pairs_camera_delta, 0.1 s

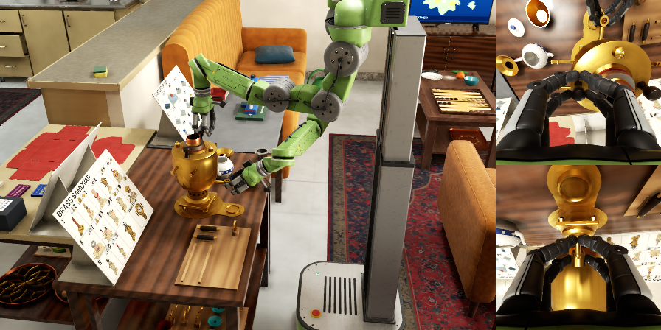R -64 79 1903, -75 42 51, -30 47 -83, 0, tips 18 -8 145, 18 6 144, -18 15 147, -18 -17 147. L -161 -123 1905, 2 88 47, -30 46 -84, 0, tips 18 8 143, 18 -6 142, -18 -17 145, -18 18 148. Base. Camera 1111, -2 -87 -49

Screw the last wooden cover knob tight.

R: position x=+1 y=-1 z=-1 rotation rx=+0.0 ry=-0.1 rz=+0.0 thumb thumb_x=+1 thumb_y=+3 thumb_z=-1 index index_x=+0 index_y=-6 index_z=-3 middle middle_x=+0 middle_y=-18 middle_z=-8 ring ring_x=+0 ring_y=+18 ring_z=-8 | L: position x=-2 y=-1 z=-1 rotation rx=+0.7 ry=+0.1 rz=-0.1 thumb thumb_x=+0 thumb_y=+1 thumb_z=+0 index index_x=+0 index_y=-1 index_z=+0 middle middle_x=+0 middle_y=+9 middle_z=-3 ring ring_x=+0 ring_y=-14 ring_z=-6
